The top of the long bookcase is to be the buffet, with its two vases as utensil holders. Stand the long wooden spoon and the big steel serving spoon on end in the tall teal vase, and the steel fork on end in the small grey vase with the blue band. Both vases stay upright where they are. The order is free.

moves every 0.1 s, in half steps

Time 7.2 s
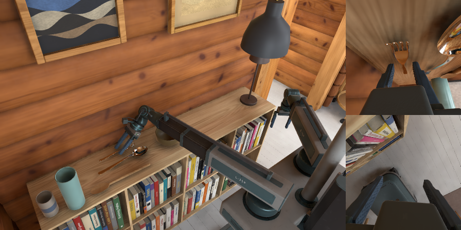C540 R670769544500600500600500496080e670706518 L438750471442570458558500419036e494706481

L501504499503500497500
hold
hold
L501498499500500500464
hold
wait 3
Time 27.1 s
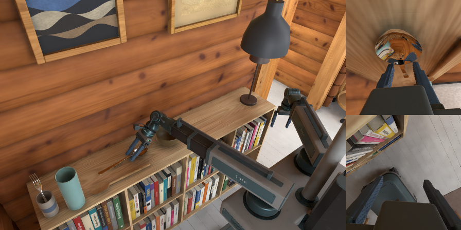C540 R671768544500600500600500496080e670705518 L454750460442571459558500418036e509705469

hold
hold
hold
hold
hold
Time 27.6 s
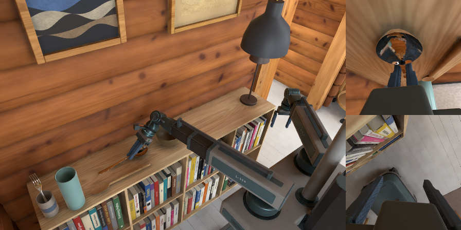C540 R671768544500600500600500496080e670705518 L454750460443571459558500418009e509705469

hold
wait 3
R500492500 L500492500
R500484500e499486499 L500484500e499486501
R500476497e499480499 L501476499e500480500
R500470497e500474497 L500470497e500474500
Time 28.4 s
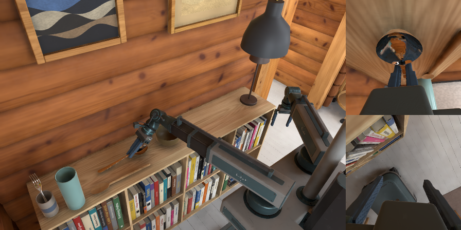C540 R670765544500600500600500496080e670703518 L454747460443571459558500418008e509703470

R501464499e499468499 L500464497e500468500
R501458499e500462500 L501458499e501462501
R501452499e499458499 L501452499e501458501
R501446499e499456499 L501446499e503456503
R501440499e499458499 L501440499e504458504
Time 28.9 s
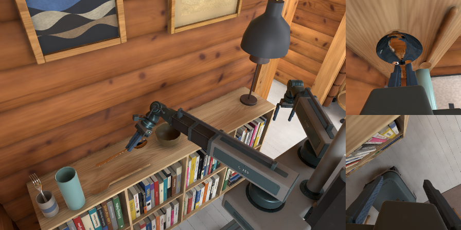C540 R670753544500600500600500496080e670692518 L454734460442570459558500418008e509692470

R501442499e499458499 L501444499e503458503
R501440499e499458499 L501446499e501458501
R501444499e499458499 L500450497e499458501
R501442499e499458499 L501448499e500458500
R500442497e499458499 L501448499e501458501
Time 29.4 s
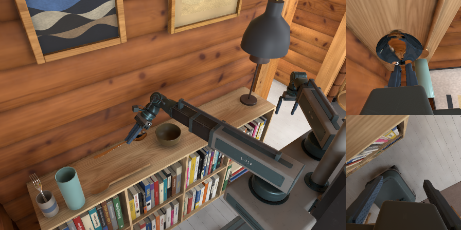C540 R671741544500600500600500496080e670679518 L454722460441569458558500418008e510679470

R500442497e499458499 L501448499e499458501
R500442500e499458499 L500448497e499458501
R500442500e500458500 L500448497e499458501
R501442499e499458499 L501448499e500458503
R501442499e500458497 L501448499e500458503
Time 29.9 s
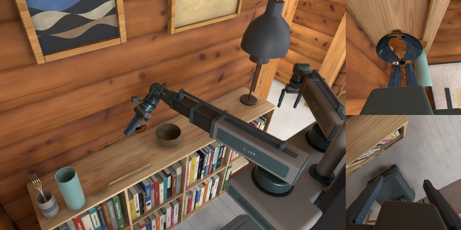C540 R670728544500600500600500496080e670667518 L454709460441569458558500418008e510667470

R501440499e499458499 L501446499e500458503
R501440499e500458497 L501446499e501458501
R501444499e500458497 L501450499e499458501
R500442497e499458499 L500450497e499458501
R500442497e499458499 L500448497e499458501
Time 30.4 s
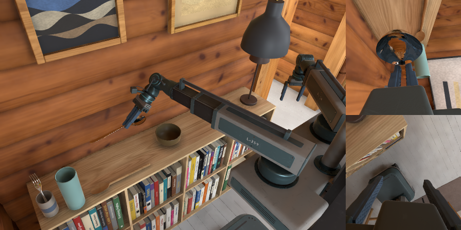C540 R670716544500600500600500496080e670654518 L454697460441570458558500418008e510654470

R501442499e499458499 L501448499e501458501
R501442499e500458500 L501448499e501458501
R501442499e499458499 L501448499e500458503
R501442499e499458499 L501448499e500458503
R501442499e499458499 L501446499e501458501
